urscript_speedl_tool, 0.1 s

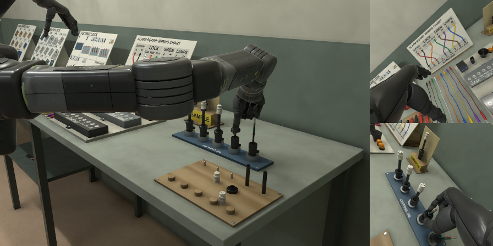R 142 313 882, -18 98 2, 27 3 96, 11, tips 15 28 124, 16 63 125, 6 45 63, -10 42 56, -22 42 51. L -467 93 1320, 0 100 0, -74 0 -68, 96, tips 15 12 123, 21 -106 124, 4 -106 125, -13 -107 122, -28 -104 102. Base. Camera 1197, 0 32 95, 100 0 0

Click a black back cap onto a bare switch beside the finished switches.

speedl(in_tool([-0.006, 0.002, 0.039, 0.00, 0.00, 0.00]), a=5) # right
rq_move(255) # right
set_thumb([0.000, 0.000, 0.000]) # right
set_index([0.000, 0.000, 0.000]) # right
set_middle([0.000, 0.000, 0.000]) # right
set_ring([0.000, 0.000, 0.000]) # right
set_little([0.000, 0.000, 0.000]) # right
speedl(in_tool([0.000, 0.000, 0.000, 0.00, 0.00, 0.00]), a=5) # left
rq_move(0) # left
set_thumb([0.000, 0.000, 0.000]) # left
set_index([0.000, 0.000, 0.000]) # left
set_middle([0.000, 0.000, 0.000]) # left
set_ring([0.000, 0.000, 0.000]) # left
set_little([0.000, 0.000, 0.000]) # left
set_base([0.000, 0.000, 0.00])
